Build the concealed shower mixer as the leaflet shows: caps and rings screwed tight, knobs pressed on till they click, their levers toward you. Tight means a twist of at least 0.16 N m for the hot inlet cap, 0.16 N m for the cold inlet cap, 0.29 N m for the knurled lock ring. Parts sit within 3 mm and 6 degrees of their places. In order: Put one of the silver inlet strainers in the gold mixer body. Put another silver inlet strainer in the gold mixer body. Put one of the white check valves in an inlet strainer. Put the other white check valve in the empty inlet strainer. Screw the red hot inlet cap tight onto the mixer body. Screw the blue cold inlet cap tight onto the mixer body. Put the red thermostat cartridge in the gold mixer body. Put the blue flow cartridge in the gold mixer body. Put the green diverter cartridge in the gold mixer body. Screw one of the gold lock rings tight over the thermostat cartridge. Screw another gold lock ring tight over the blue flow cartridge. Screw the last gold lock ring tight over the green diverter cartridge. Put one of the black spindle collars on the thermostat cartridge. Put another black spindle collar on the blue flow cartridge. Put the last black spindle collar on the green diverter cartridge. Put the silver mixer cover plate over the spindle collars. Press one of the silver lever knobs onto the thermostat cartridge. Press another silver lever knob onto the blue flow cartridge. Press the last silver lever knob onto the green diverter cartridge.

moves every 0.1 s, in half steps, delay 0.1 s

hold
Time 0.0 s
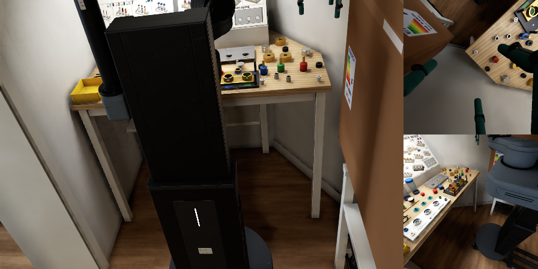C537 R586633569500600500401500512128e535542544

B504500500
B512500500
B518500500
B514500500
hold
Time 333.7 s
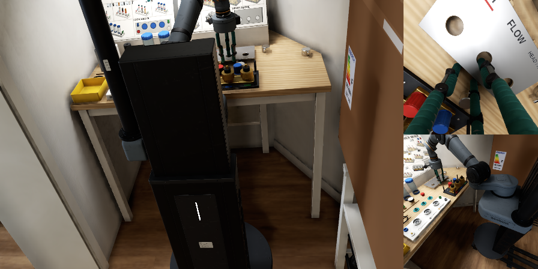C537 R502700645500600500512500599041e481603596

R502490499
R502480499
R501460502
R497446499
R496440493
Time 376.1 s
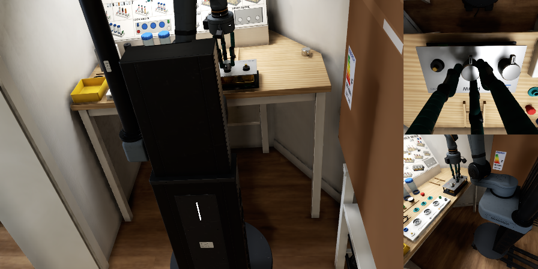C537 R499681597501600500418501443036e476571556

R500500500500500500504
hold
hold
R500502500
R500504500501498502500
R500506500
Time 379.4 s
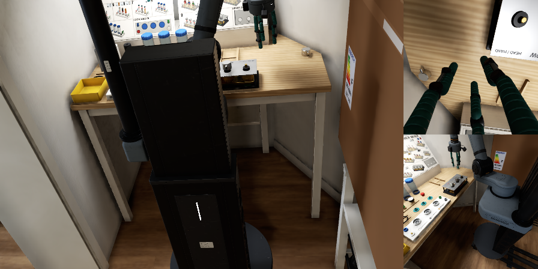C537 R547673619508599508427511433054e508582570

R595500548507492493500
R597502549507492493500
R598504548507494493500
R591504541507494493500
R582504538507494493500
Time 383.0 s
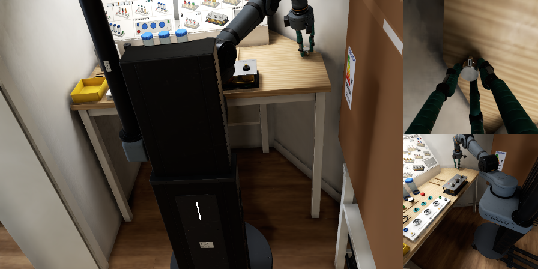C537 R588701639515597517436522427038e538621583

hold
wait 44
R496490498
R488478493
R471466481500502500500
R448460467500504500500
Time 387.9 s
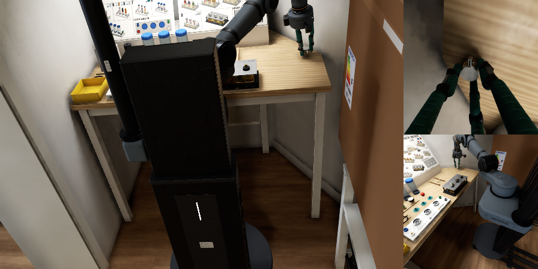C537 R585697637515597517435523427038e535613582

R425460454499506498500
R409466445497508499500
R405470442497508502500
R406472444497506502500
R407472441495508503500
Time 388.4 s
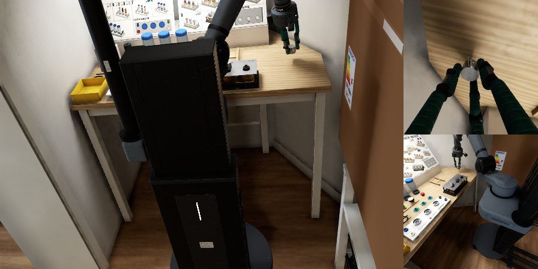C537 R565688625517597518432525431038e516587572

R406472440495508503500
R404474441497508502500
R405474442497506502500
R406472444497506502500
R410470442497508502500
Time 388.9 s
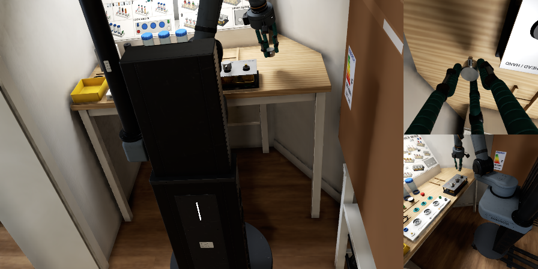C537 R540681609518597516427524436038e495573559

R411472441497508502500
R415478443497506502500
R435492454497506502500
R455504467
R477512484
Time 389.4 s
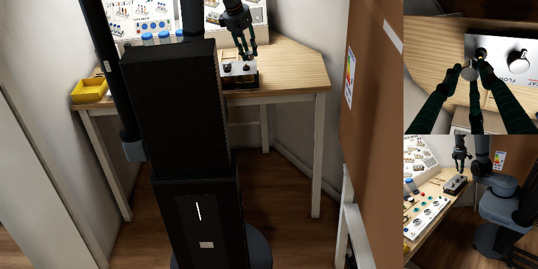C537 R518676595519597515423524441038e478569545

R492512495
R500508500
hold
hold
hold
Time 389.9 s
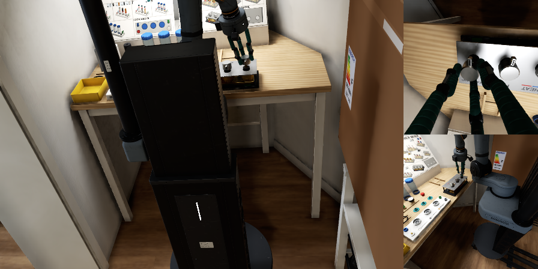C537 R517677594518597514423523440038e478569546

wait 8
R499502498
R499506498
R499508498
R500508500
R499508498
R499510498
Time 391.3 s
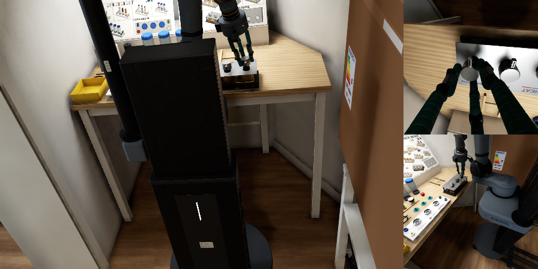C537 R517679594518597514423523440038e478569547

R500508500
R500506500
R500504500
hold
hold
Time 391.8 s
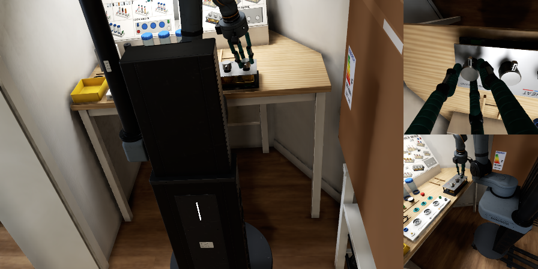C537 R517681594518597514423523440038e479569548

hold
R500500500500502500514
R500500500500502500508
hold
hold
R500500500499500503500
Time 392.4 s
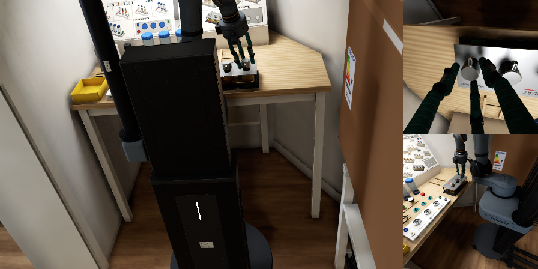C537 R517681594518597514423523441046e479569548

R501500502493502512500
R504500502486504519500
R504502502482504524500
R502502503485504524500
R499500503491504515500
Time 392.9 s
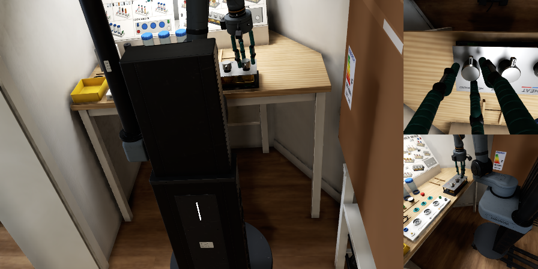C537 R518681594502600501419503442046e489571555

hold
hold
R500500500500500500483
hold
hold
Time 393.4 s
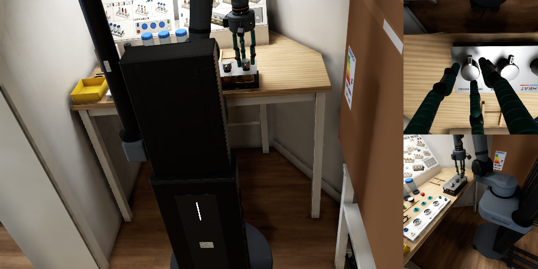C537 R518681594500600500418500443040e490572556

hold
hold
hold
R500500500500500500492
hold
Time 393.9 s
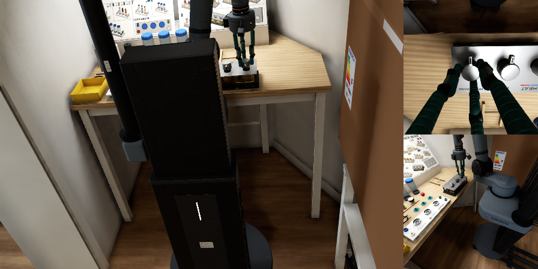C537 R518681594500600500418500443036e490572556

hold
hold
R500500500500500500504
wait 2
R500502500
R500504500
R500506500
R498506501
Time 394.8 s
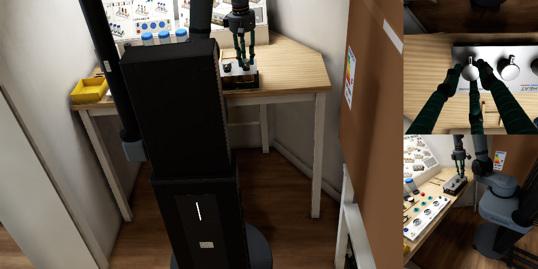C537 R518681594500600500418500443036e491572556

R498506501
hold
hold
R501500502
hold
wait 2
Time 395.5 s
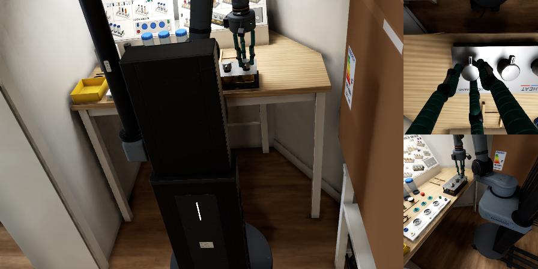C537 R518681594500600500418500443036e491572556

R500500500500500500514
R500500500500500500512
hold
hold
hold
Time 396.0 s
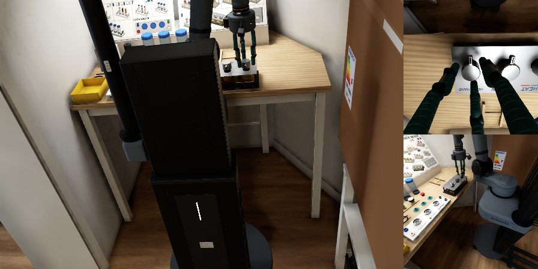C537 R518681594500600500418500443048e491572556

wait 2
R500494500
R499482498
R498462497
R497446492
R496434483
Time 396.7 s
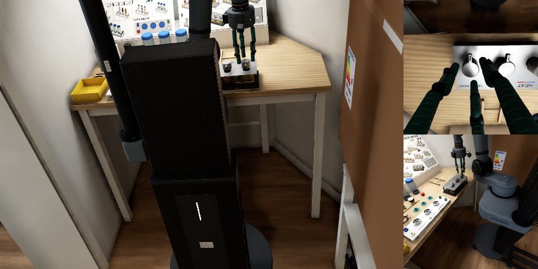C537 R517674593500600500418500443048e488570552

R496428476500500500500
R498430475
R497440478
R499456484
R500474488
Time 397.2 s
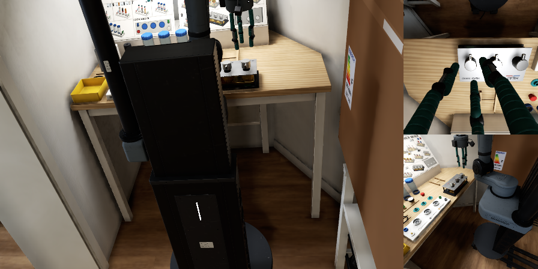C537 R517657588501600501418501443048e483568541

hold
hold
R500500500
hold
hold
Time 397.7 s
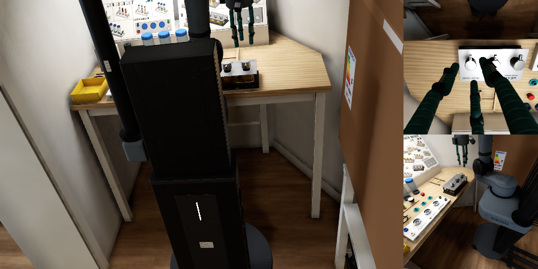C537 R517655587500600500418500443048e483568541

hold
hold
hold
hold
hold
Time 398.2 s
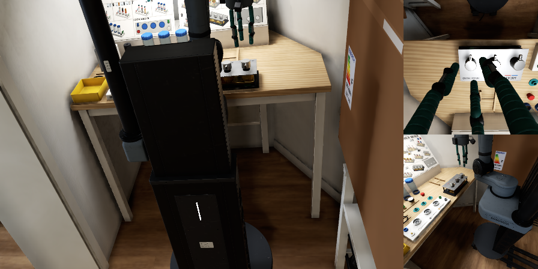C537 R517655587500600500418500443048e483568541

hold
hold
hold
hold
hold
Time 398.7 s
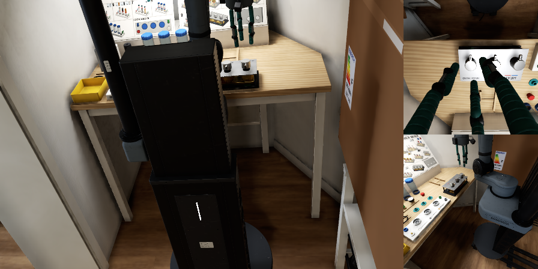C537 R517655587500600500418500443048e483568541

done
